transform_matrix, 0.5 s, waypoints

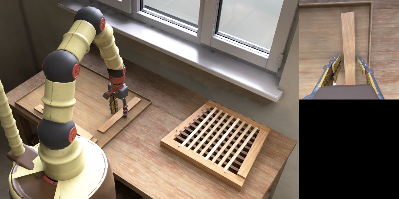R 533 157 31, 0 0 -100, -2 -100 0, 57. Base. Camera -485 -761 1388, 59 43 -68, 58 -81 0
matrix: 1.000 -0.021 0.000 0.533 -0.021 -1.000 -0.003 0.157 0.000 0.003 -1.000 0.031; gripper: 0.057
base: 0.000 0.000 0.000

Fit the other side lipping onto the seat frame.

matrix: 1.000 -0.020 0.000 0.533 -0.020 -1.000 -0.003 0.155 0.001 0.003 -1.000 0.030
